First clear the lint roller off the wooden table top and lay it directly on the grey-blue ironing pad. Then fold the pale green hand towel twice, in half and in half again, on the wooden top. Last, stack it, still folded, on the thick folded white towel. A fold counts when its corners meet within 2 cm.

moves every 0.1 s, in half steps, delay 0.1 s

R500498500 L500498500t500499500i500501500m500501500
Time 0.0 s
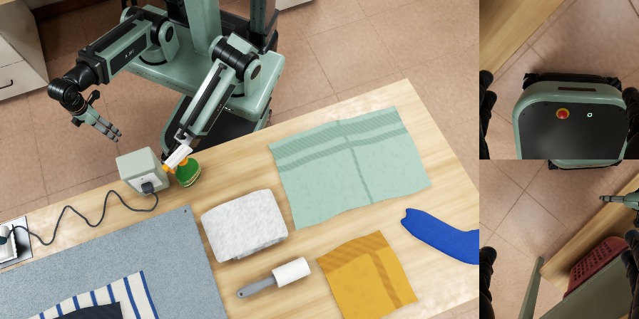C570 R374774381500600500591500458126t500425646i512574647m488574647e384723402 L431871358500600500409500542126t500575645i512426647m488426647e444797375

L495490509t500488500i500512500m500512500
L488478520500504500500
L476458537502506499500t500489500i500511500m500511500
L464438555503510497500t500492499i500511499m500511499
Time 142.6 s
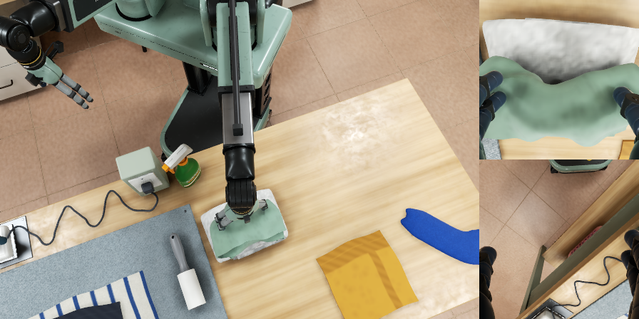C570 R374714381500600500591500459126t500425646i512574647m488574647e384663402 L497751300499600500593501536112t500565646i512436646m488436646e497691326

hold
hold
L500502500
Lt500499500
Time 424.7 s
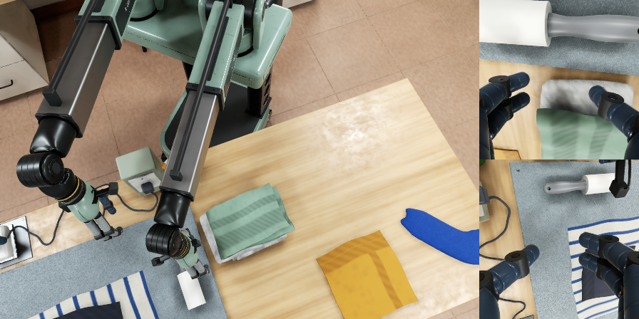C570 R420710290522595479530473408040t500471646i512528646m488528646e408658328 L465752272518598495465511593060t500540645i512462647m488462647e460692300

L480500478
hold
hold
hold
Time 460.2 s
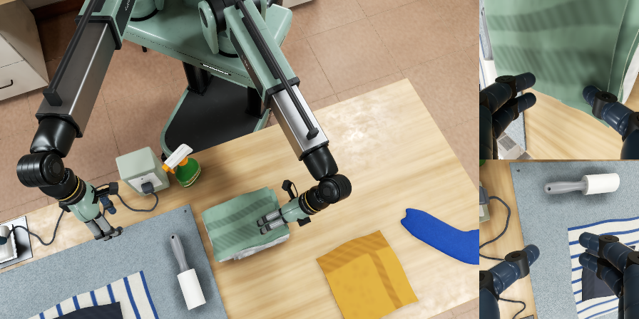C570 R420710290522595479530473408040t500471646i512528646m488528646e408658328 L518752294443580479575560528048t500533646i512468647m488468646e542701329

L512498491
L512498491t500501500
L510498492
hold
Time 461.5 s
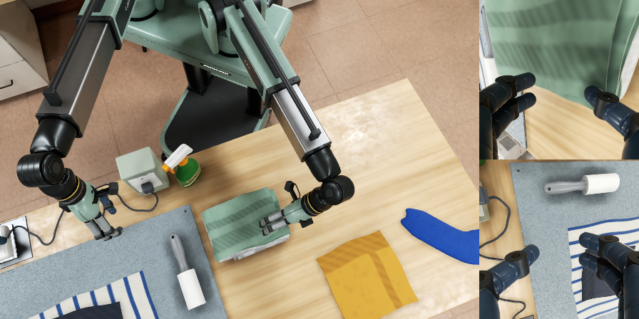C570 R421710290522595479530473408040t500471646i512528646m488528646e408658328 L519751293444580479575560527049t500535645i512468647m488468646e543700328

L495514504
L498510501t500499500
L502504499t500499500
L503502497
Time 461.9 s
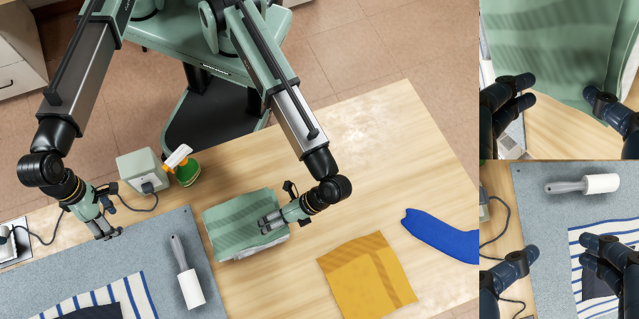C570 R421710290522595479530473408040t500471646i512528646m488528646e408658328 L519753293444580478575560527047t500533645i512468647m488468646e542702329

L505500496
L508500493t500501501
L508500493t500502501
L508500493t500503501
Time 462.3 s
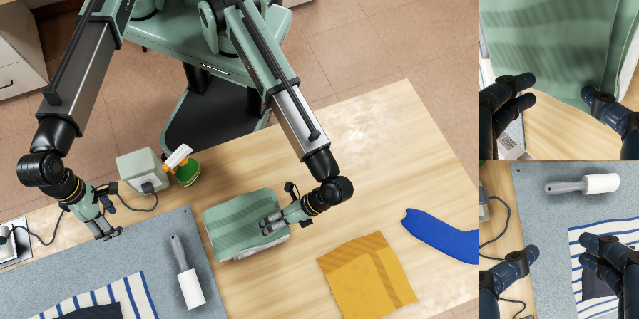C570 R420710290522595479529473408040t500471646i512528646m488528646e408658328 L520753293444580479575560527045t500530645i512468647m488468646e543702329

Lt500504501
Lt500505501
hold
L500498500t500505501
Lt500506500
hold
L500496500t500506500
L500490500502500499500t500506501
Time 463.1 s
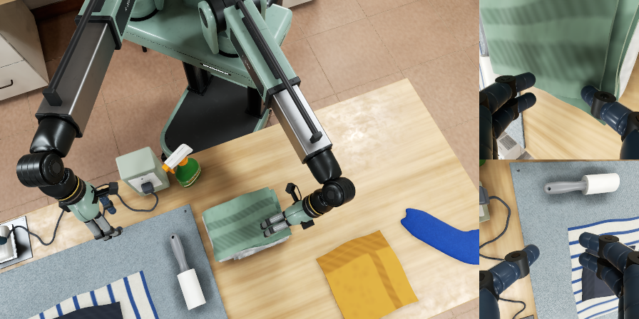C570 R420710290522595479530473408040t500471646i512528646m488528646e408658328 L520753292444580478575560527046t500531645i512468647m488468646e544702328

L503482501t500506501
L510472503t500506501
L524470506
L542472507t500502500
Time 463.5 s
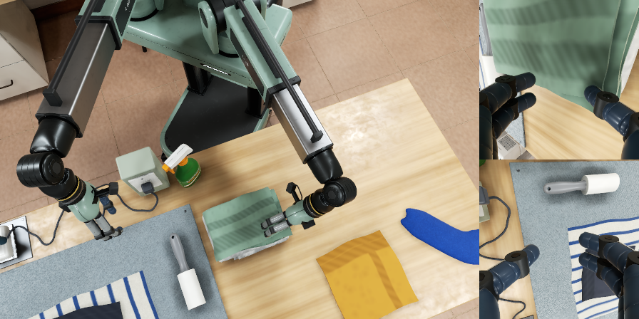C570 R420710290522595479530473408040t500471646i512528646m488528646e408658328 L521751292444580479575560528050t500536646i512468647m488468646e544700327

L562482510t500498500
L580494512t500496499
L584504516
L579510516t500497500
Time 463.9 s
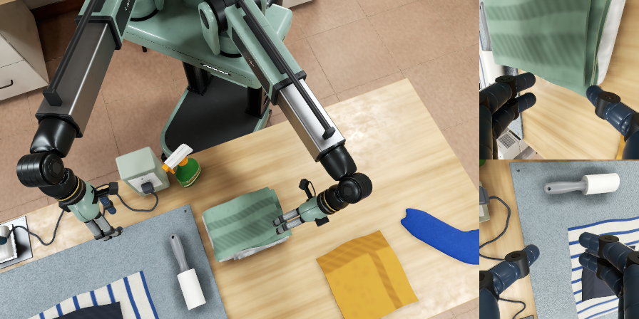C570 R420710290522595479530473408040t500471646i512528646m488528646e408658328 L530747293444580479575560528051t500536646i512468647m488468646e552698328

L562512514
L541510512t500499500
L523506508500500500500
hold
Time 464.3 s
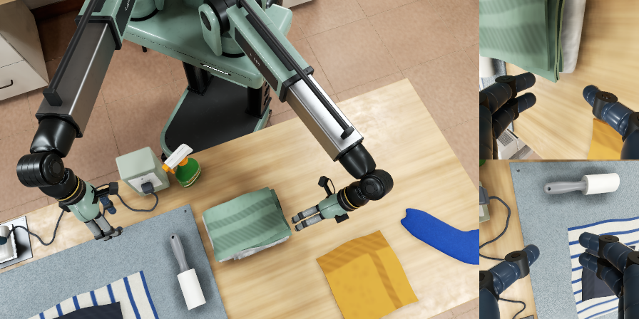C570 R420710290522595479530473408040t500471646i512528646m488528646e408658328 L542749296443580479575560528048t500533646i512468647m488468646e563699329

hold
hold
L489500504503500492500
L478504509505500485500
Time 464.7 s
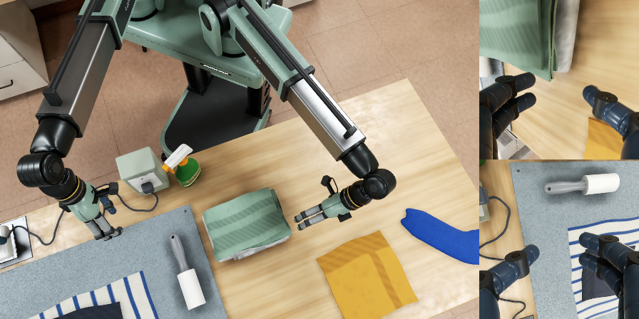C570 R421710290522595479530473408040t500471646i512528646m488528646e408658328 L543750296443580479575560528048t500533645i512468647m488468646e564700330

L459510516508500476500
L446516521510500470500
L442522523512500470500
L447524519511500472500
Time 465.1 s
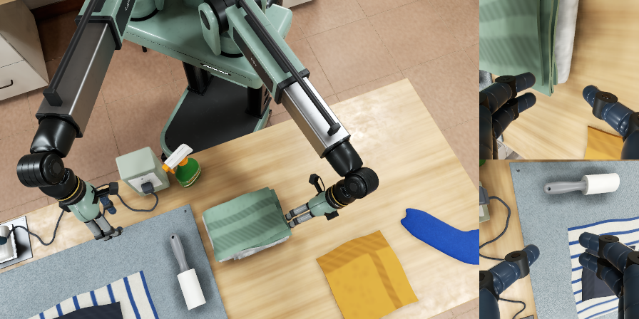C570 R421710290522595479530473408040t500471646i512528646m488528646e408658328 L537753299455588483582548530048t500533645i512468647m488468646e554698331

L459526512508500477500
L472524507506500483500
L484518504
L493512503
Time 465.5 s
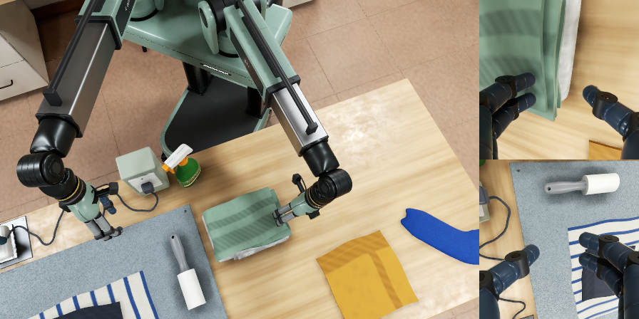C570 R420710290522595479530473408040t500471646i512528646m488528646e408658328 L531757301467594488588535532048t500533645i512468647m488468646e541699331

L500506500
L502504495
L505500491
L505500491
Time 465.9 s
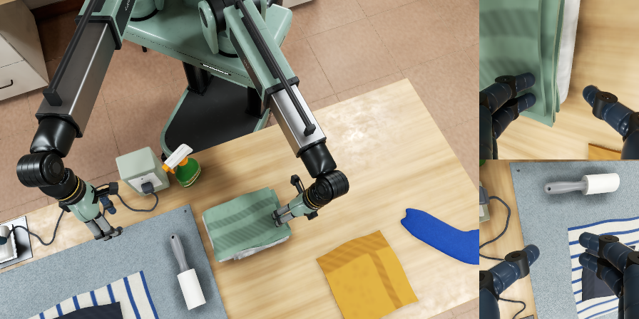C570 R420710290522595479530473408040t500471646i512528646m488528646e408658328 L531759301468594488588534532048t500533645i512468647m488468646e540700331

L507498491
L507498491
L506498493
hold
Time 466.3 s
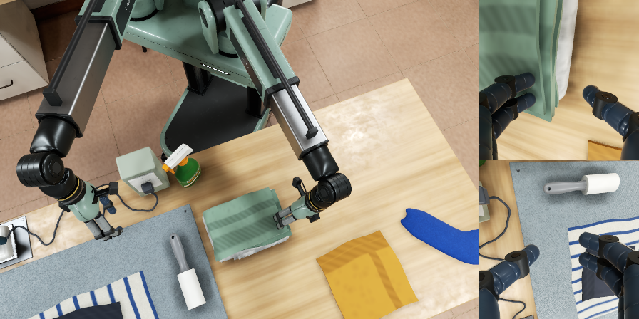C570 R420710290522595479530473408040t500471646i512528646m488528646e408658328 L532759299468594488588535532048t500533645i512468647m488468646e541700329

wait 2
L501498497
L502498495502498499500
L504496494i500501500
L502492495
